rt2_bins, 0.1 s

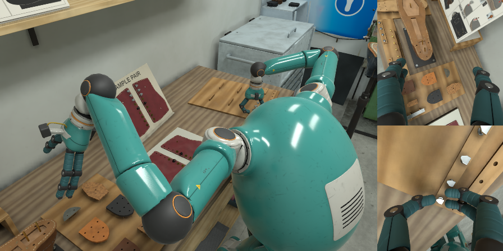R 395 -296 841, 0 0 -100, -57 -82 -1, 15, tips 0 -16 129, 12 16 131, -12 16 131. L 244 625 1129, 20 54 -82, 98 -7 19, 126, tips 0 75 145, 12 -74 147, -12 -74 147. Base. Camera -338 676 1611, 64 -50 -58, -62 -79 0

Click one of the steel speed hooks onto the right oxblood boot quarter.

0 128 128 128 128 128 128 240 128 128 128 128 127 128 128 126 128 128 128 128 128 128 128 0 128 128 128 128 128 128 128 128 128 128 128 128
